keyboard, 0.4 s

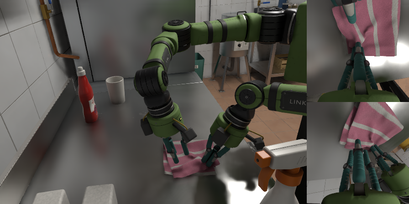R 38 421 492, 25 97 2, 42 -13 90, 30. L 122 456 496, -40 91 7, -30 -21 93, 6. Camera 476, -3 46 89, 100 7 0

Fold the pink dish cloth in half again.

R> a1 f18 s10 q2 x3 L> z2
